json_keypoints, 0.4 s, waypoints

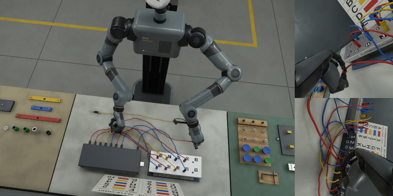R 576 -206 76, 53 -57 -62, 70 71 -5, 2, tips 17 33 107, 25 56 109, 6 45 63, -14 43 56. L 595 297 104, 9 24 -97, -89 -42 -18, 2, tips 17 -32 107, 25 -57 109, 6 -45 64, -14 -43 57. Base. Camera 965 22 1394, -44 -3 -90, -12 99 3
{"right": {"points": [512.4, -137.9, 150.4, 568.9, -214.1, 76.1, 584.1, -198.7, 75.1], "thumb": [16.6, 32.5, 107.1], "index": [24.8, 56.4, 109.1], "middle": [5.6, 44.9, 63.4], "ring": [-13.5, 42.7, 56.2]}, "left": {"points": [584.1, 268.2, 220.5, 584.7, 292.4, 102.4, 604.4, 301.6, 106.5], "thumb": [17.0, -32.3, 107.4], "index": [24.8, -56.8, 109.0], "middle": [5.6, -45.0, 64.4], "ring": [-13.5, -42.7, 57.1]}, "base": [0.0, 0.0, 0.000]}

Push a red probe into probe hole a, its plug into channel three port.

{"right": {"points": [526.0, -98.6, 157.8, 601.5, -154.8, 82.7, 609.2, -136.6, 79.4], "thumb": [18.7, 41.4, 103.1], "index": [23.8, 47.4, 103.2], "middle": [5.6, 44.9, 63.9], "ring": [-13.4, 42.7, 56.2]}, "left": {"points": [639.9, 313.3, 248.4, 655.3, 291.2, 131.1, 671.9, 302.3, 132.9], "thumb": [17.8, -39.4, 105.3], "index": [23.8, -49.8, 105.0], "middle": [5.6, -45.0, 64.1], "ring": [-13.5, -42.7, 56.1]}}
